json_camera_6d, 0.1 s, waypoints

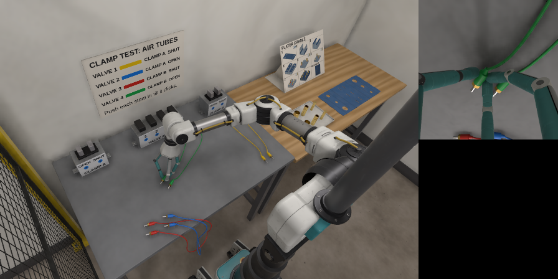R -193 173 1217, -19 80 57, 92 35 -19, 6, tips 0 -20 199, 3 1 199, -5 1 200. Base. Camera 1955, 8 -62 -78
{"arm": {"position": [-0.193, 0.173, 1.217], "rotation": [0.355, -0.482, 0.801, 0.915, 0.354, -0.193], "gripper": 0.006, "thumb": [0.000, -0.020, 0.199], "index": [0.003, 0.001, 0.199], "middle": [-0.005, 0.001, 0.200]}, "base": [0.000, 0.000, 0.000]}

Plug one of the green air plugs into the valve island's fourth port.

{"arm": {"position": [-0.190, 0.149, 1.189], "rotation": [0.355, -0.482, 0.801, 0.915, 0.353, -0.193], "gripper": 0.013, "thumb": [0.000, -0.010, 0.196], "index": [-0.012, -0.007, 0.192], "middle": [0.013, -0.007, 0.193]}, "base": [0.001, 0.000, 0.000]}
